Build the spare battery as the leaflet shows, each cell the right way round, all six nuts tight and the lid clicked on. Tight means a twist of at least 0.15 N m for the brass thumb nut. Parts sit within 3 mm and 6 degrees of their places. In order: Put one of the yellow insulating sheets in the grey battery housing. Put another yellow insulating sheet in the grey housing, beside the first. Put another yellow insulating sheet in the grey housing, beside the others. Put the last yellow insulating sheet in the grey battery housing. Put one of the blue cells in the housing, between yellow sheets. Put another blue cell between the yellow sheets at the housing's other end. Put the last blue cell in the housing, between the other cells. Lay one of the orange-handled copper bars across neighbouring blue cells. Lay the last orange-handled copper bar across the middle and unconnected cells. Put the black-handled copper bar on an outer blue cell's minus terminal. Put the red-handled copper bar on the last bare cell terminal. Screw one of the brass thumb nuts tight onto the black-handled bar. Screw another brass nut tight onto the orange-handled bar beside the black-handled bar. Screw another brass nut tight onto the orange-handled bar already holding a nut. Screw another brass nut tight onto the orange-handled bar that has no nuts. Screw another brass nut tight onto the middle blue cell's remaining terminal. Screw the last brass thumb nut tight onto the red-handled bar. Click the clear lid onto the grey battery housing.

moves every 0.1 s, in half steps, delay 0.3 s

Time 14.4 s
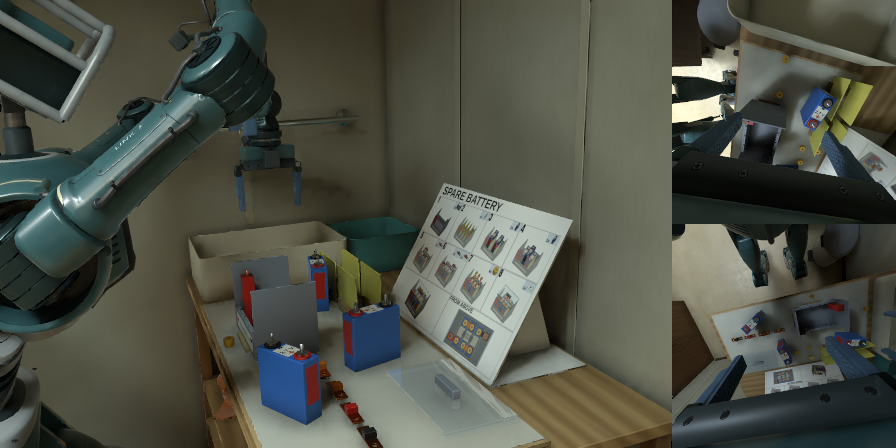C513 R463517499501600500466500594110e471497432 L462563576500600499594500534110e390517599

hold
hold
R503500492
R509504480500502500500e500494475 L501500499
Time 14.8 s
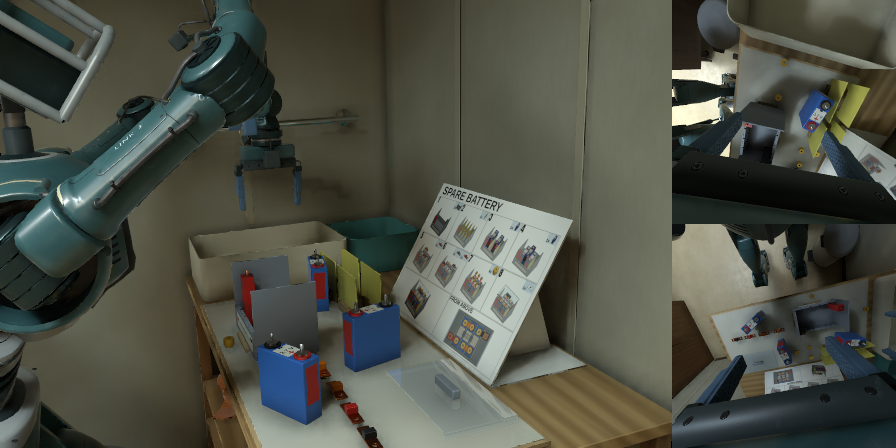C513 R463516499501600500466500594110e471497432 L462563576500600500594500534110e391517598

R517530463500506500500e499490445 L511496494
R523558449500508500500e497492419 L526498492501500499460
R526574441500508500500e495498412 L547522485500500500460
R528578440500508500500e502514419 L567550480500500500460
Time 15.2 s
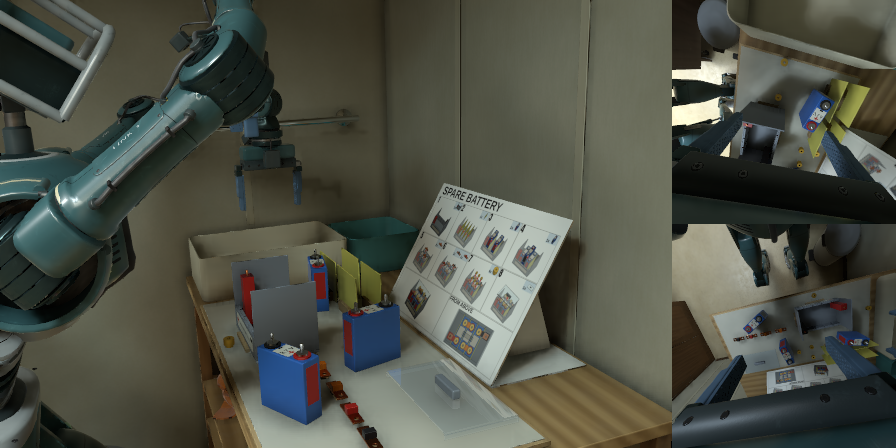C513 R464518496501600500467500594110e471496429 L463563576500600500594500534110e391517598

R528578440499508501500e512532427 L578564477500500500460
R528578440500510503500e514542431 L581564474501500499460
R528576440500510500500 L581564474501500499460
R526576438500508500500 L580566476500500500460
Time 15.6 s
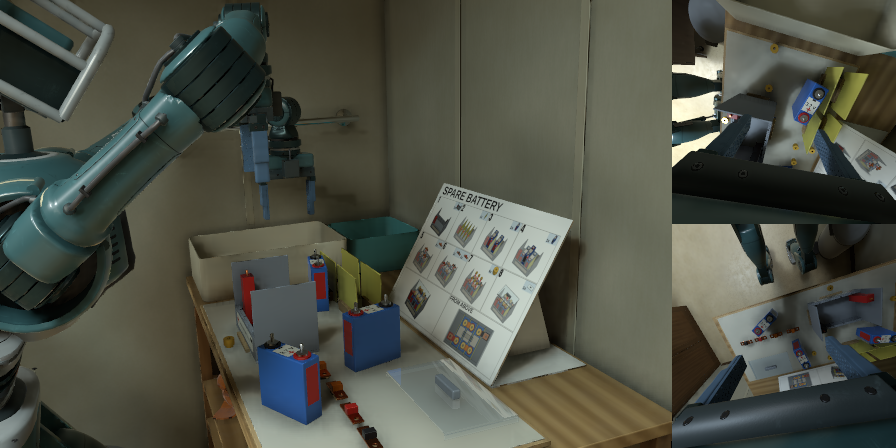C513 R471536481501600500474500596110e472499407 L477572571500600500594500534079e405518593

R528576440500508500500 L578564477499500499460
R528578440500510500500 L574562478500500497500
R526574441500508500500e492544443 L550550485
R525568445499508501500e489538449 L524536493
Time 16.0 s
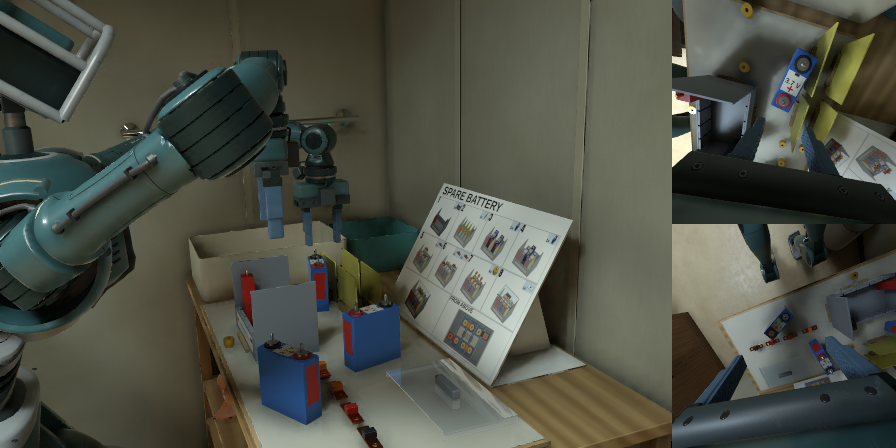C513 R477554468500600500480500598110e474510393 L495586566500600499594501534043e422525584

R519552459e491530462 L507520499
R513536473500504500500 L503510500
R506518486
hold
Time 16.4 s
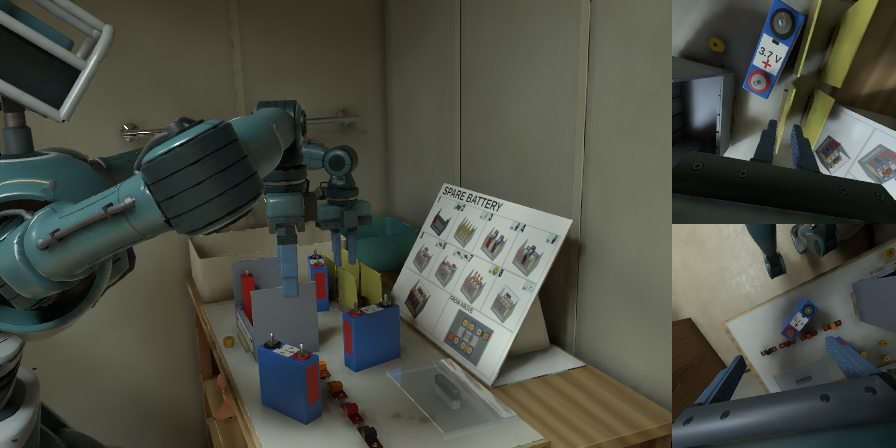C513 R483568456499600500486500599110e472519381 L502594563500600500594500534021e428530579

hold
hold
hold
L501512499503502500500
L503526494503504500500
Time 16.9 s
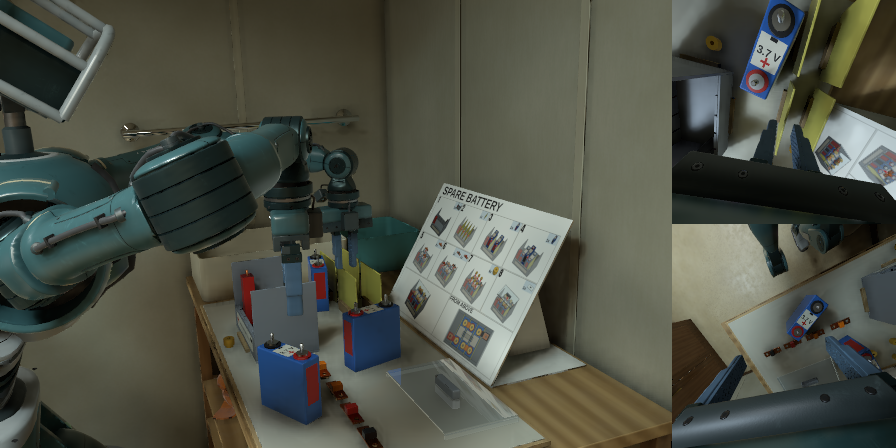C513 R484571454500600500487500599110e471520380 L502594564501600500594499534021e428530579

L501540496e509512494
L501544499
L500540500
L500532500
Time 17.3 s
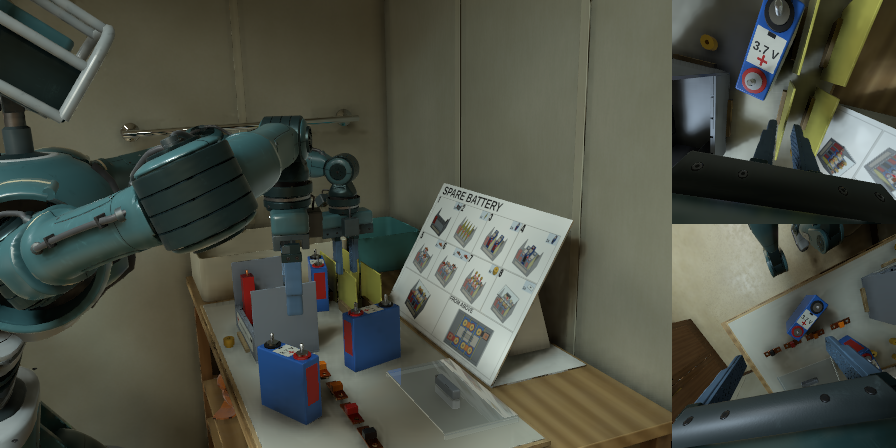C513 R484571454500600500487500599110e471520380 L502599563501600501595499532021e429532578

L500518500
hold
hold
L499500501501500501479
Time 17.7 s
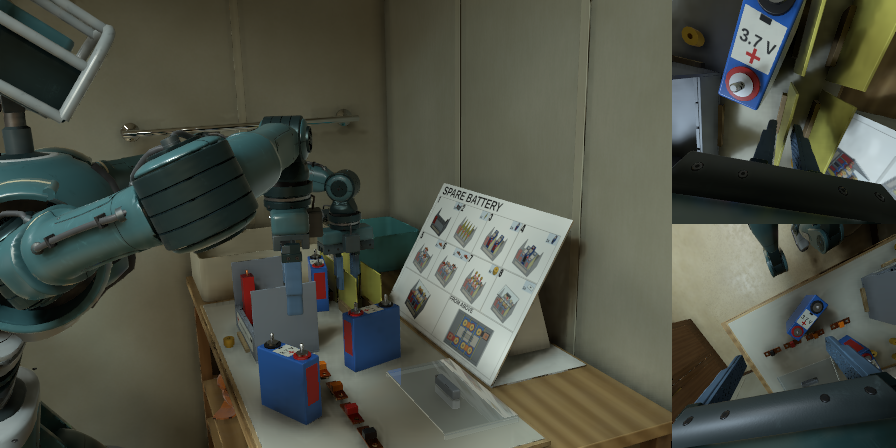C513 R484571454500600500487500599110e471520380 L502606563501600501595499532021e430536578

hold
hold
hold
hold
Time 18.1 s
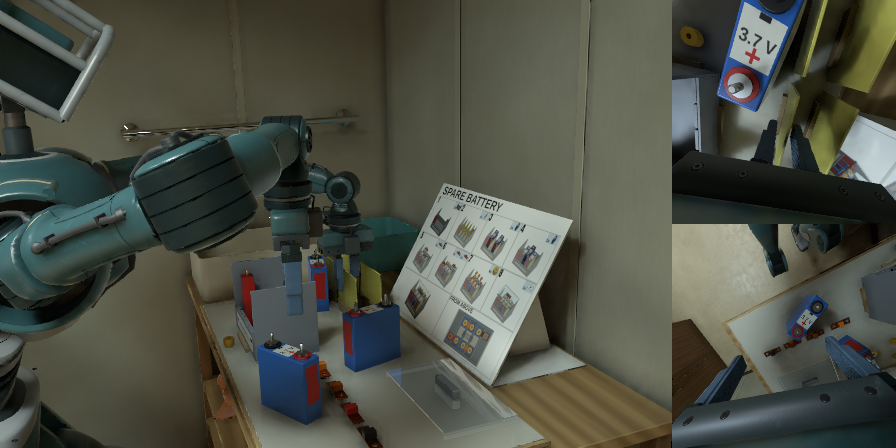C513 R484571454500600500487500599110e471520380 L502607563500600502595500532011e430536578

hold
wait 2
L501482499
L501460499
L497430497500504500500
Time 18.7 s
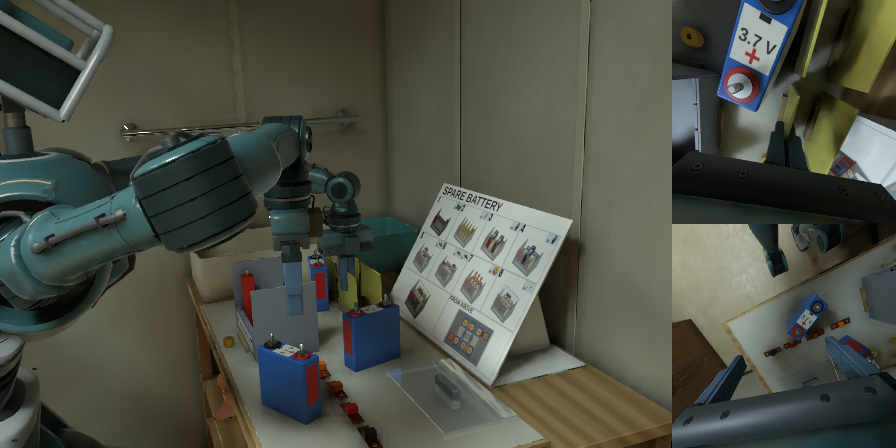C513 R484571454500600500487500599110e471520380 L502607563500600502595499532002e430536578

L493410493500510500500e487452501
L485404479499522499500e484444501
L474410461500540500500
L458436443500562500500
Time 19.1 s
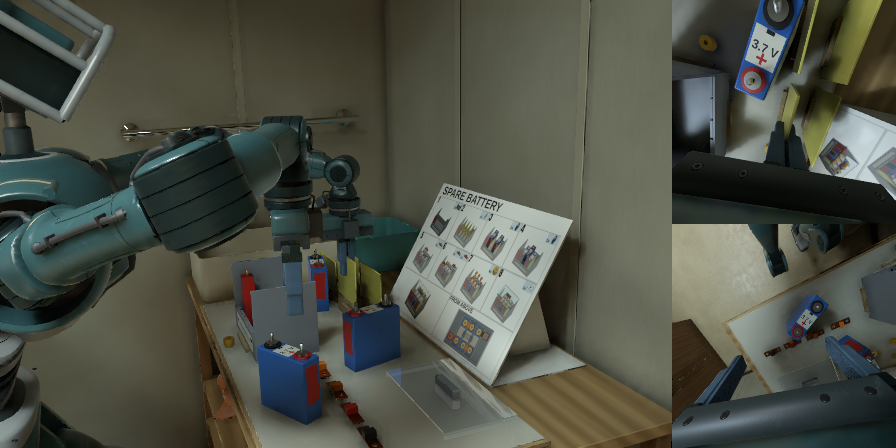C513 R484571454500600500487500599110e471520380 L502595562500600502595499530002e429532578

L444466429500578500500
L437496421500586500500e483490514
L437518419499588501500e491498508
L439530417499588501500e499506504
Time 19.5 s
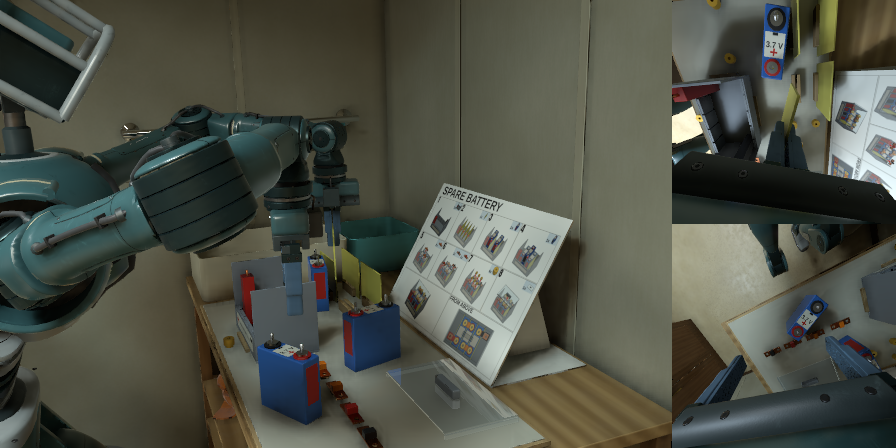C513 R484571454500600500487500599110e471520380 L493579550501600502599499485002e423521581

L439534420500586500500e504512501
L440534424500582500500e510512496
L446532430499574501500e513514493
L464530451499550501500e513510490
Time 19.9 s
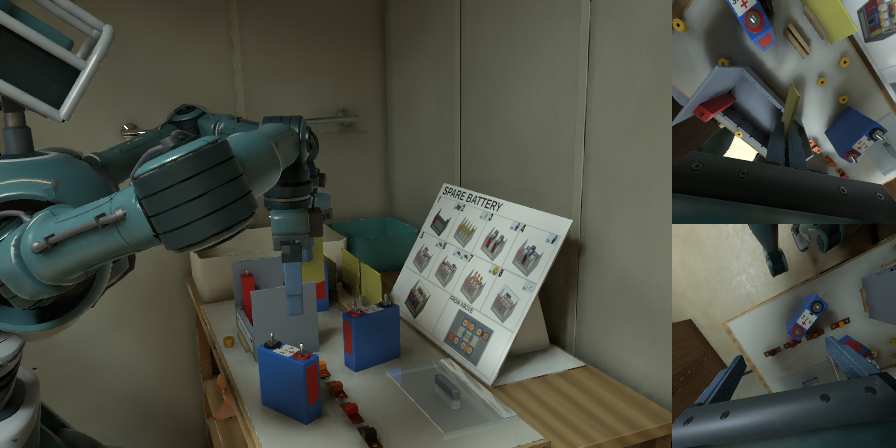C513 R484571454500600500487500599110e471520380 L479584533501600502568501427002e422521582

L482528476500526500500e509510494
L493518493500510500500
L499508499
L499502499500500500500
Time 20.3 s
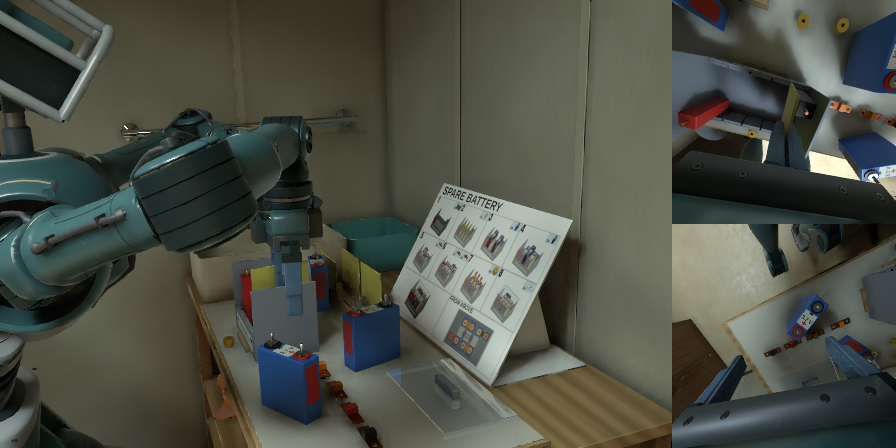C513 R484571454500600500487500599110e471520380 L470591522501600502533502406002e425524581

hold
hold
hold
hold
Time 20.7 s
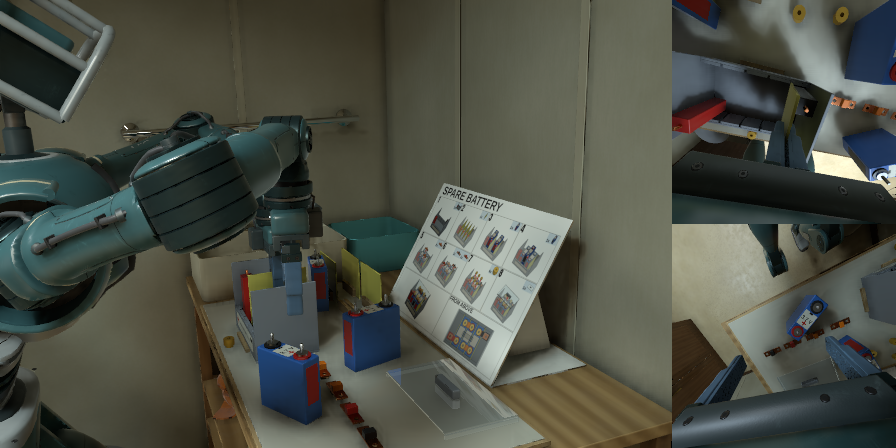C513 R484571454500600500487500599110e471520380 L470592522501600502532501405002e425524581

L501502499502500493500
L500506497504502487500
L497508497
L499510499500500497500
L500510500
L500506500
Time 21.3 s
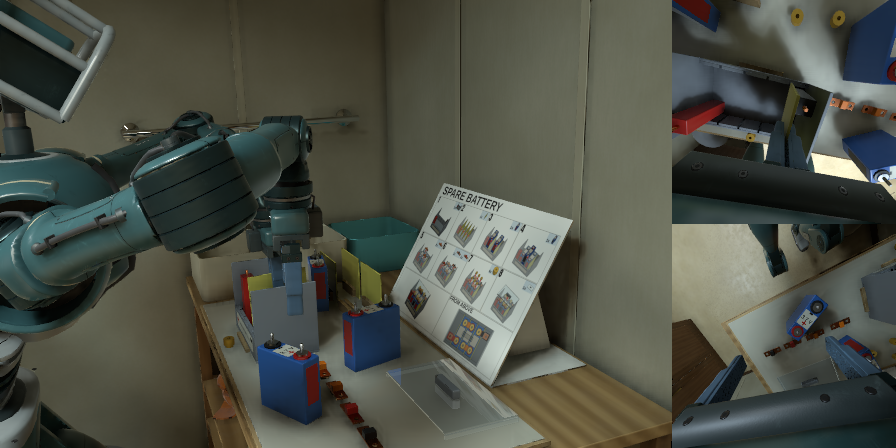C513 R484571454500600500487500599110e471520380 L470593521506600503532501405002e425524581

hold
hold
hold
L501502501
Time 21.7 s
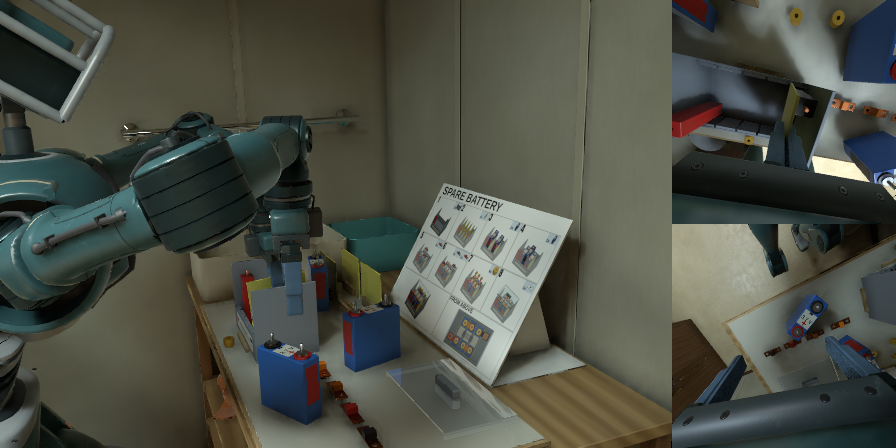C513 R484571454500600500487500599110e471520380 L470595521507600503532501405002e425525581

L500504503
L497504506
L497504508501500499500
hold
L496504501503500500500
L494504497
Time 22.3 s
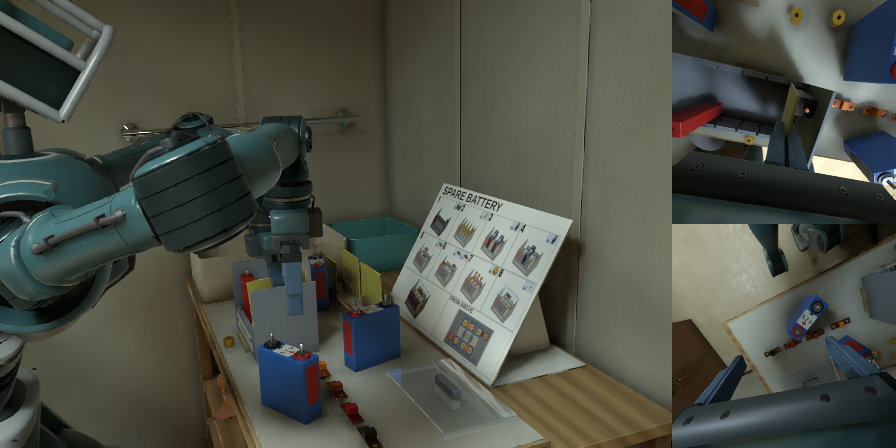C513 R484571454500600500487500599110e471520380 L470595522507600503532501405002e424525582

L497506497500498503500
L500506500500498506500
L500506497499502504500
L500504497500504503500
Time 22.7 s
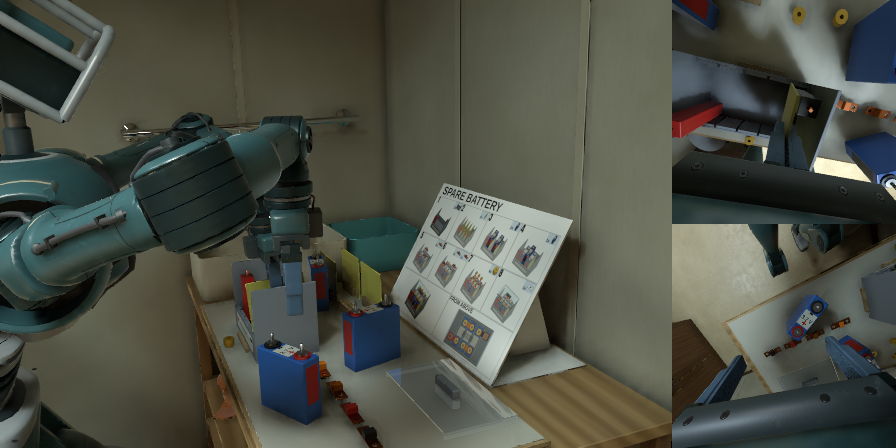C513 R484571454500600500487500599110e471520380 L469596522507600504532501405002e425525581

L501504496499506501500
L501504496497506503500
L503504500497502506500
L504506501497498508500
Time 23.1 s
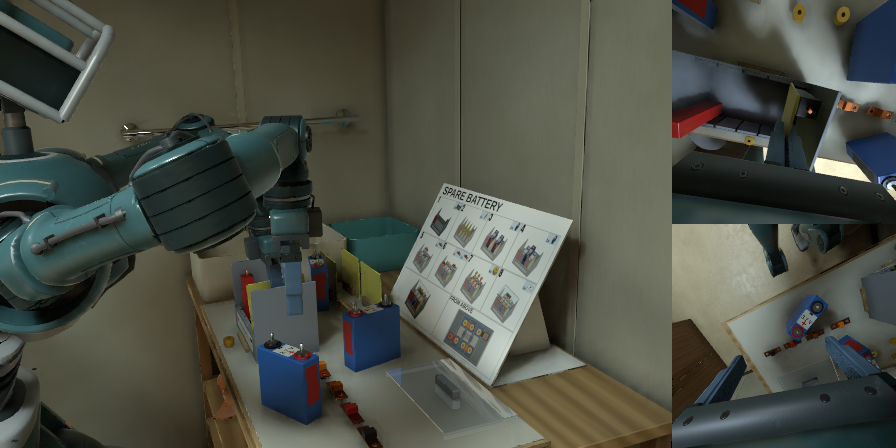C513 R484571454500600500487500599110e471520380 L470596521506600504532502405002e425526581

L503506503497498506500
L501502501
hold
hold
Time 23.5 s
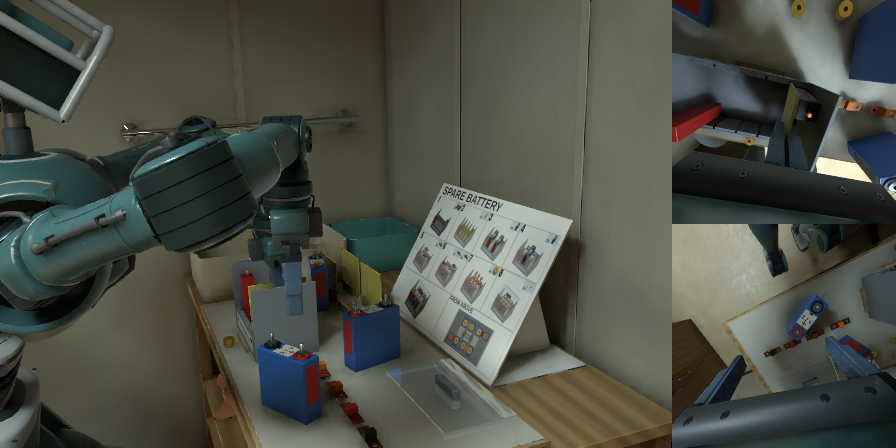C513 R484571454500600500487500599110e471520380 L470597521501600502531502405002e426527580

L500510500
L500520500
L500526500e506510497
L501528501e504508499
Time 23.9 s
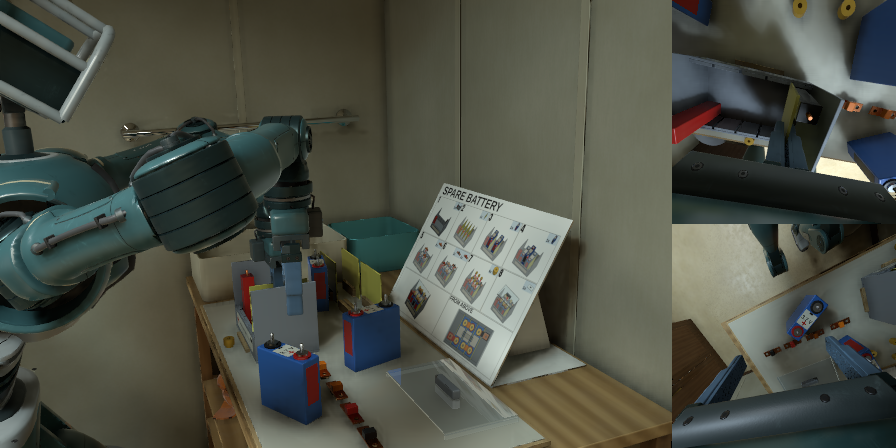C513 R484571454500600500487500599110e471520380 L470598522501600502532501405002e426528581

L500528500e504510499
L500524500e504512499
L500514500e503504497
hold
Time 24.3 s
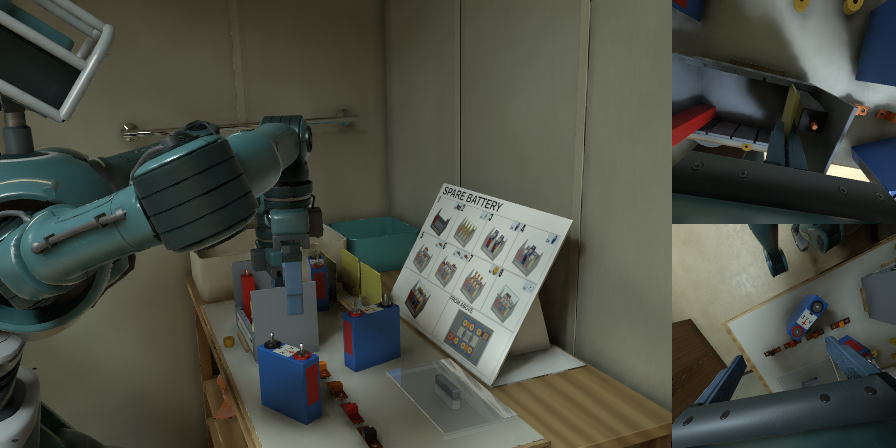C513 R484571454500600500487500599110e471520380 L470604522501600502532501405002e427530580

hold
hold
L500502500500500500516
hold
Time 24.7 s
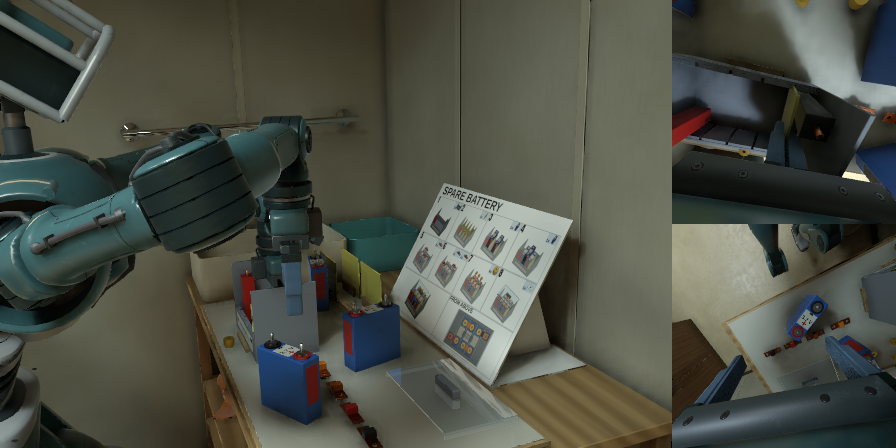C513 R484571454500600500487500599110e471520380 L470606522501600502532502405002e428531580

hold
hold
hold
hold
hold
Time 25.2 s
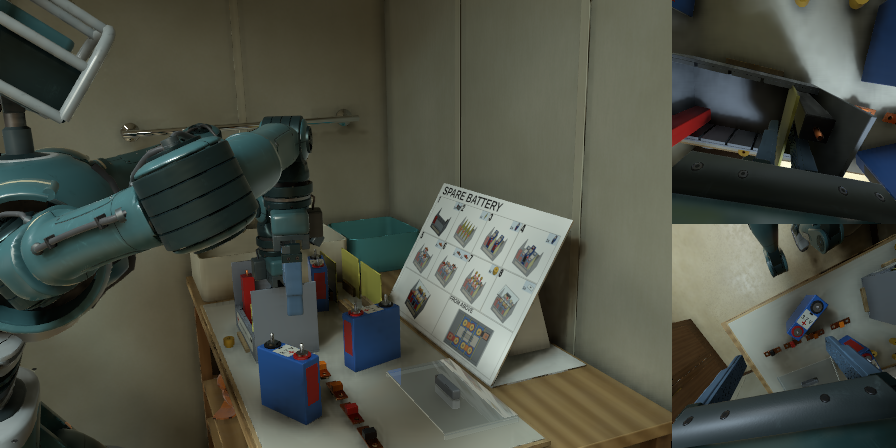C513 R484571454500600500487500599110e471520380 L470606522501600502532502405018e428531580

hold
L501484501
L501464501
L501438501500498500500
L507420504499494501505
L525422523499478501500
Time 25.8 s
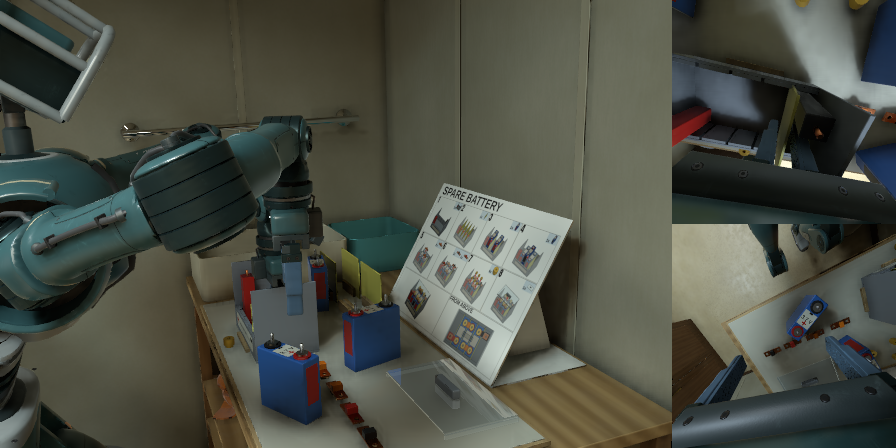C513 R484571454500600500487500599110e471520380 L471604522501600502532502405018e427529580

L542438543500458500497e487470501
L557468559500442500500e494484500
L566496567500434500500e503500497
L570510572500432500500
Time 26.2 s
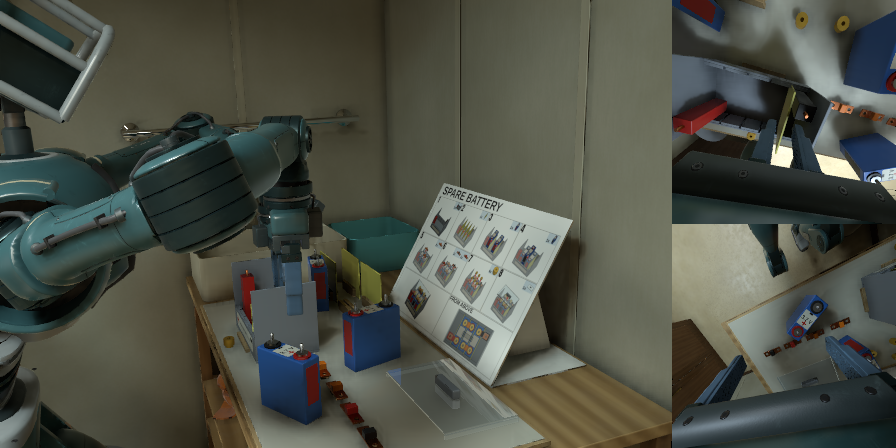C513 R484571454500600500487500599110e471520380 L474588525501600501543501410022e424522581

L571512573501430501500
L568514573503430500500
L568514570501430499500
L570514572501430499500e530518471
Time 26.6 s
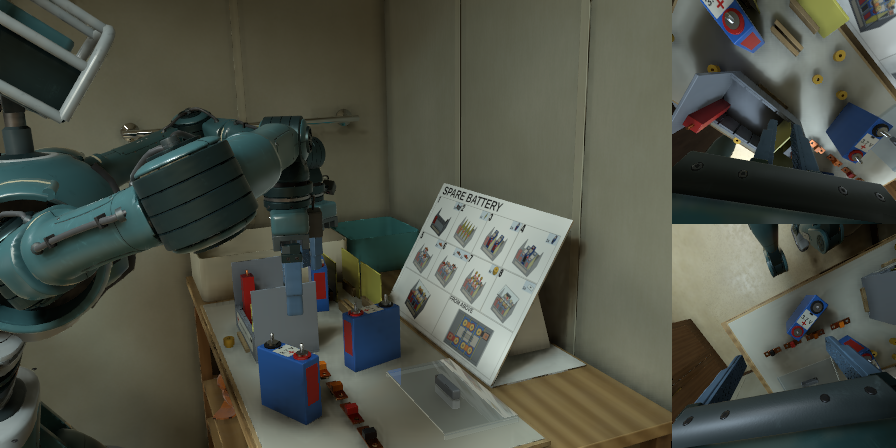C513 R484571454500600500487500599110e471520380 L489586540500600501582500442020e426524580

L570514572501430499500e537520461
L564514566501436499500e540526455
L557514559501444499500
L540518542501460499500
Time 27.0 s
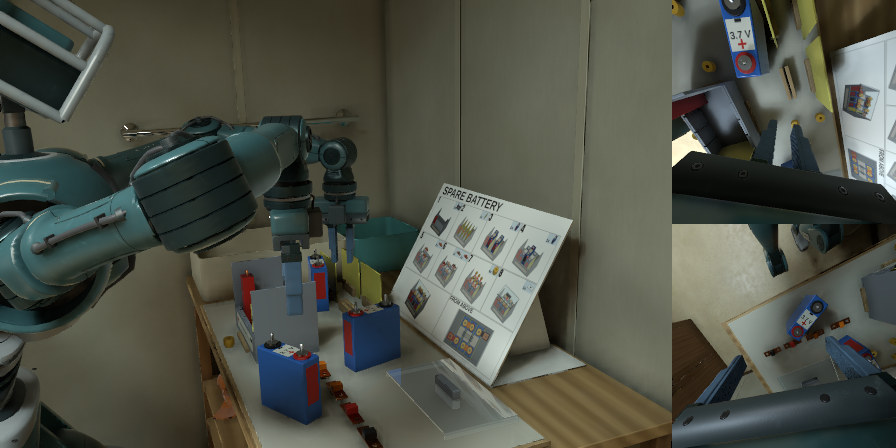C513 R484571454500600500487500599110e471520380 L504589556500600501600500492020e432529573

L521522521503478500500
L508518509503490500500
L506510503
hold
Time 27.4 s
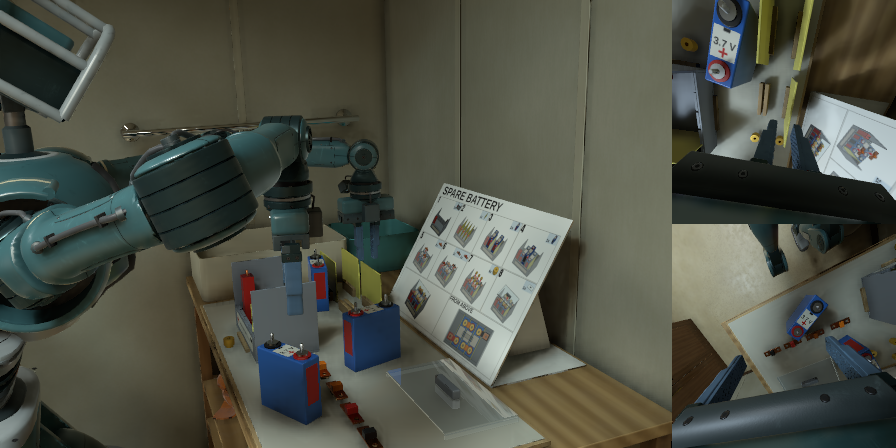C513 R484571454500600500487500599110e471520380 L515592567500600501596500529020e439536564

hold
hold
hold
hold
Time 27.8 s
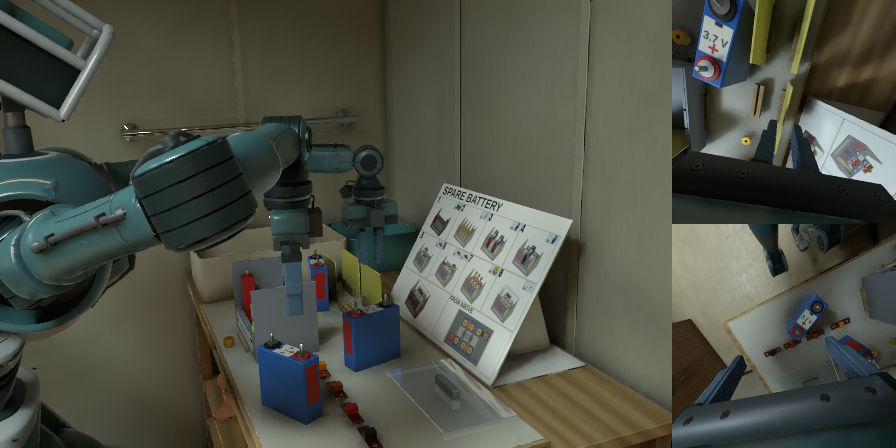C513 R484571454500600500487500599110e471520380 L515593567500600502595499532020e440537563

L500514500
L500528500
L499540499
L499546499497498500500
L499544499
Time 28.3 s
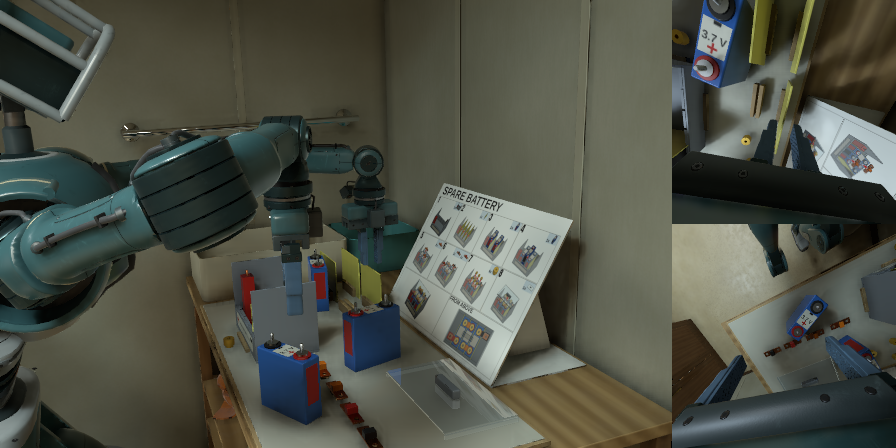C513 R484571454500600500487500599110e471520380 L516596567500600502595499531020e440538563

L500534500500500500500
L500518500
hold
hold
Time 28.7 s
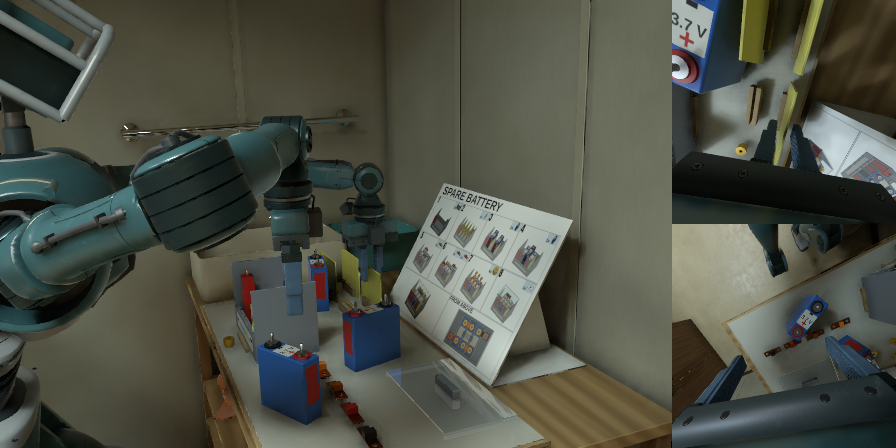C513 R484571454500600500487500599110e471520380 L515605567500600501595500532020e440543563

L500500500500500500480
hold
hold
hold
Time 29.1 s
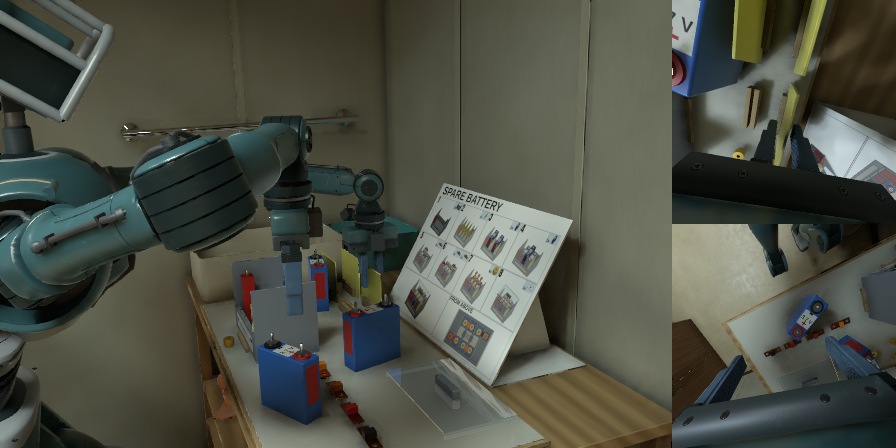C513 R484571454500600500487500599110e471520380 L515606567500600501595500532020e440544563

hold
hold
hold
hold
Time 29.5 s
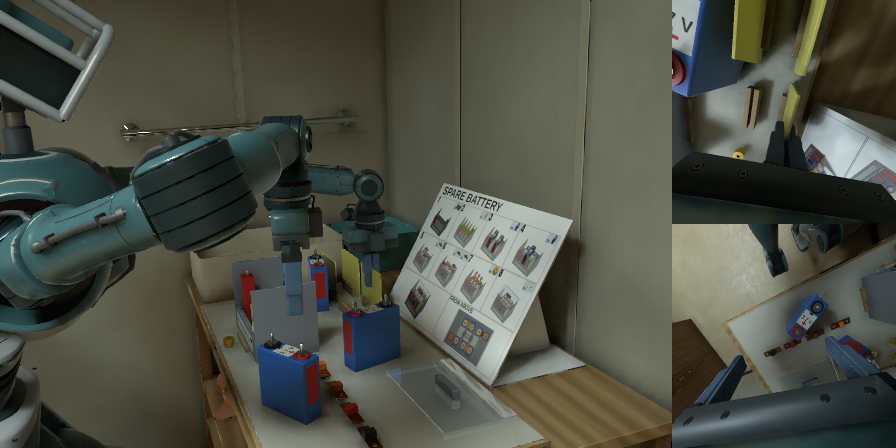C513 R484571454500600500487500599110e471520380 L515606567500600501595500532002e440544563

L500480500
L501458499
L500430500
L496414496500506500500e489448506
L478434483500524500500e474444531
L457464467500540500500
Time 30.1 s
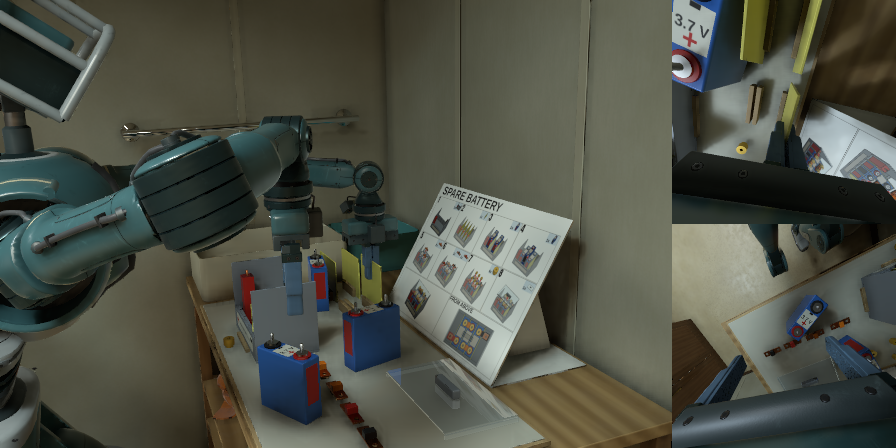C513 R484571454500600500487500599110e471520380 L515598567500600501595500532002e440539564

L445482458499550501500
L431490447499564501500
L419498437499576501500e450476552
L413502434497580500500e456478543
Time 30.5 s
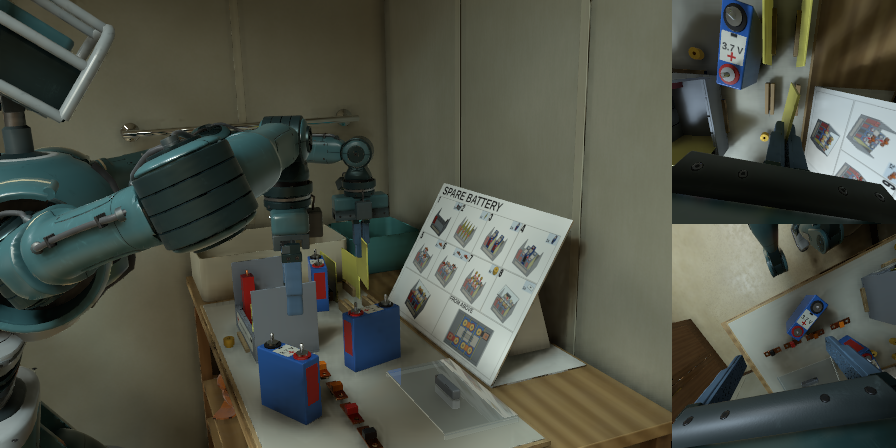C513 R484571454500600500487500599110e471520380 L507588561500600502600500506002e433529573

L413504434499582501500e461486535
L413504434499582501500e469494528
L415502432499580501500e474498522
L417502435499578501500e481496515
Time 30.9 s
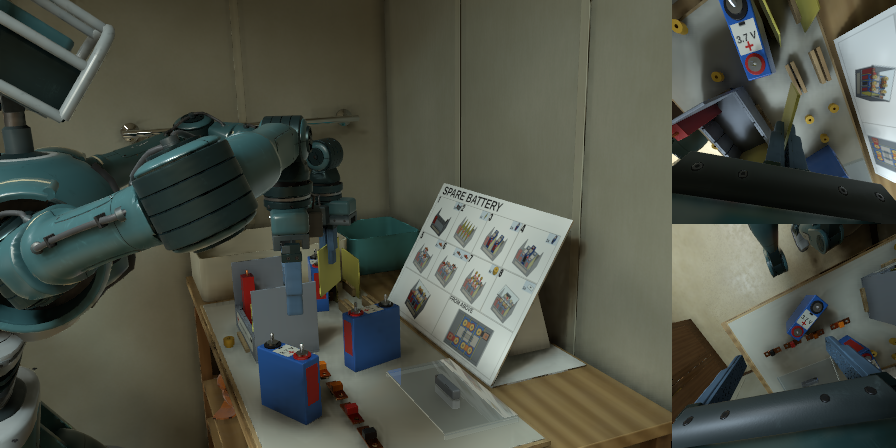C513 R484571454500600500487500599110e471520380 L489588547500600502586501448002e423524583

L426506444500570500500e489496508
L452512463500548500500
L476518481499524501500
L492514491499510501500
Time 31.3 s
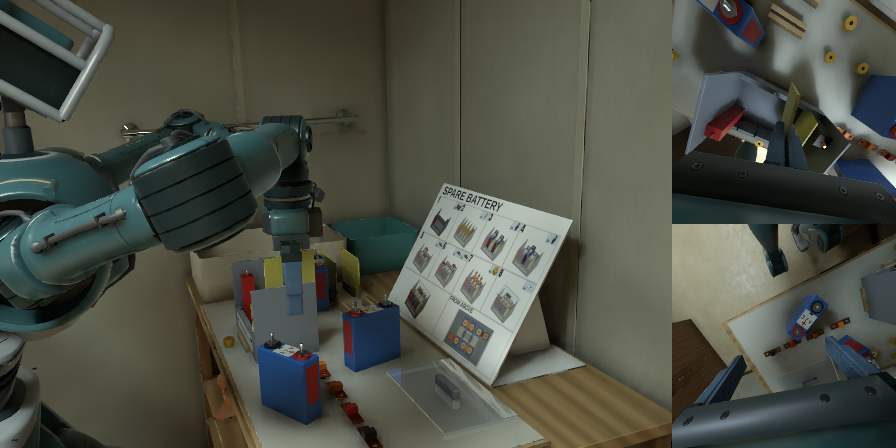C513 R484571454500600500487500599110e471520380 L472589535500600502548501413002e419524586

L496508496
hold
hold
hold
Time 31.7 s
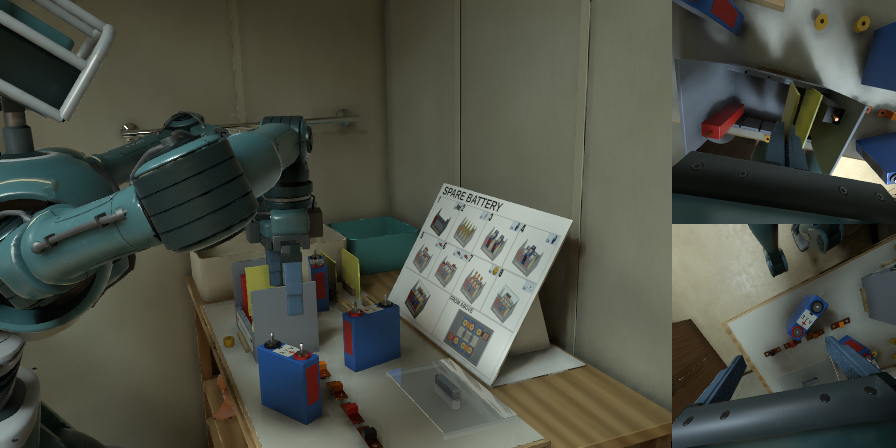C513 R484571454500600500487500599110e471520380 L467592531500600502532501405002e418525587

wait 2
L499504499502502493500
L497510497504502487500
L497510497504500490500
L500508497
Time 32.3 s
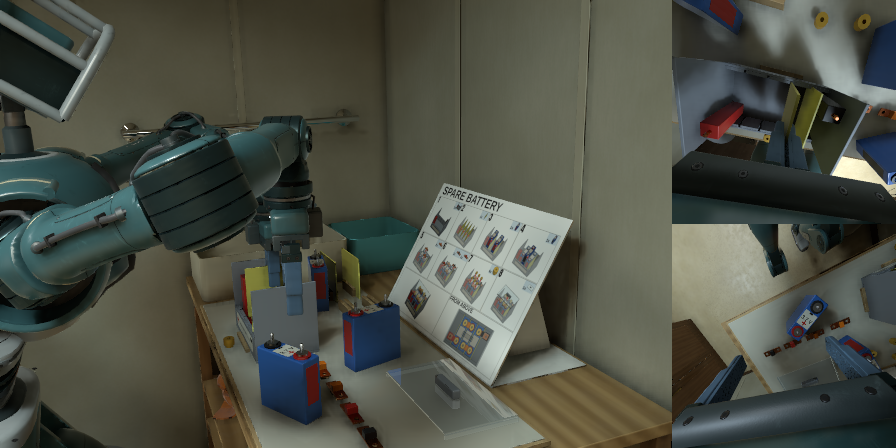C513 R484571454500600500487500599110e471520380 L467592531501600502532501405002e418525587

L500506500
L499504501
L499502504
L499502504
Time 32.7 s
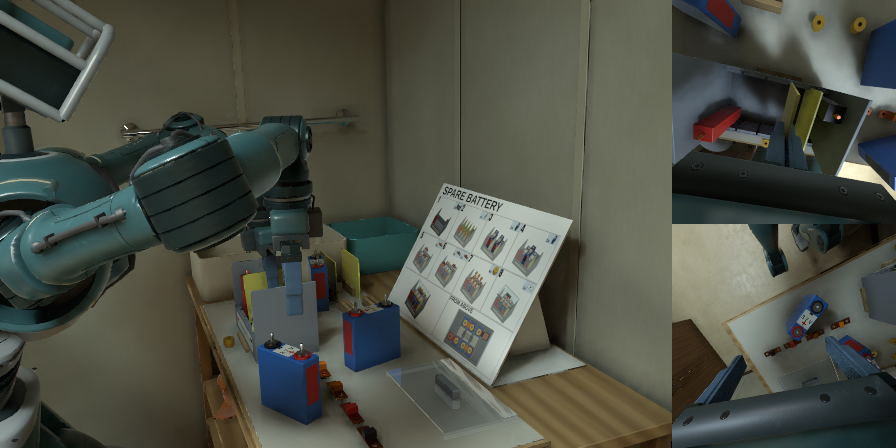C513 R484571454500600500487500599110e471520380 L467595530506600504532501405002e418525587

L497502506
L497504506
L496504501
L494506497501500501500
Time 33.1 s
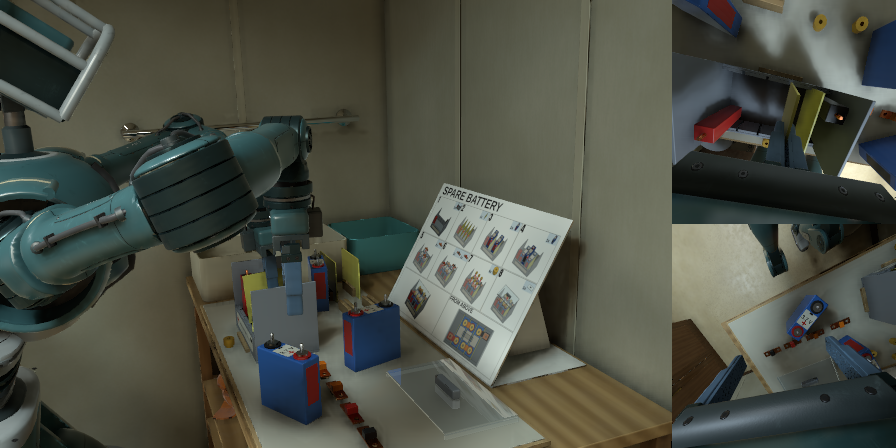C513 R484571454500600500487500599110e471520380 L466595531506600503532501405002e418525588

L497506497500498503500
L501506499499498504500
L501504499499502504500
L500504497500504503500
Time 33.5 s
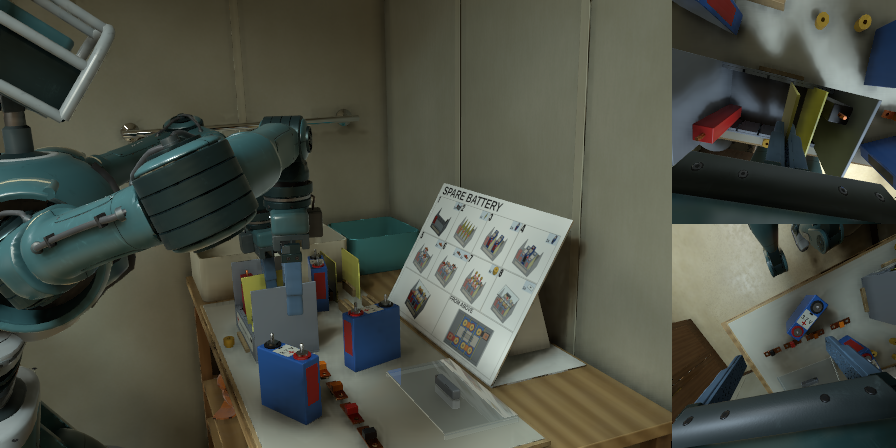C513 R484571454500600500487500599110e471520380 L466596531506600503533501406002e417526588

L501504496499506501500
L501504496497506503500
L504504499497502506500
L504506501496498507500
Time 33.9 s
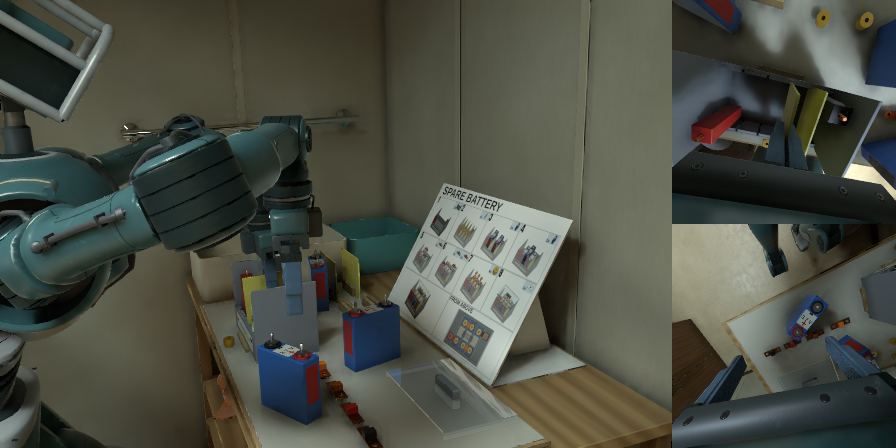C513 R484571454500600500487500599110e471520380 L466596531505600503531502405002e418526588

L504506501497498506500
hold
hold
hold
